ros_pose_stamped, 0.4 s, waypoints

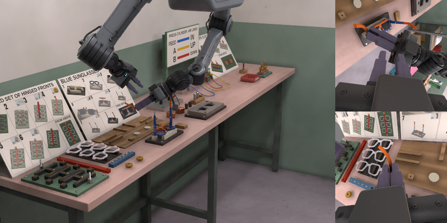R 340 -45 160, 68 52 -52, 49 -85 -21, 6. L 320 -11 254, -15 -70 -70, -37 -61 70, 21. Base. Camera -836 1622 776, 50 -81 -30, -85 -52 -1
right_pose: {position: {x: 0.3405, y: -0.0447, z: 0.1601}, orientation: {x: -0.853, y: -0.177, z: -0.441, w: 0.215}}
right_gripper: {position: 0.0057}
left_pose: {position: {x: 0.3205, y: -0.0107, z: 0.2539}, orientation: {x: 0.898, y: -0.206, z: 0.005, w: 0.388}}
left_gripper: {position: 0.0215}
base: {forward: 0.0000, left: 0.0000, turn_left: 0.000}

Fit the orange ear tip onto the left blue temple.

right_pose: {position: {x: 0.3032, y: -0.0642, z: 0.1975}, orientation: {x: -0.768, y: -0.245, z: -0.510, w: 0.301}}
right_gripper: {position: 0.0055}
left_pose: {position: {x: 0.3201, y: -0.0120, z: 0.2529}, orientation: {x: 0.898, y: -0.206, z: 0.006, w: 0.388}}
base: {forward: 0.0001, left: 0.0000, turn_left: 0.000}
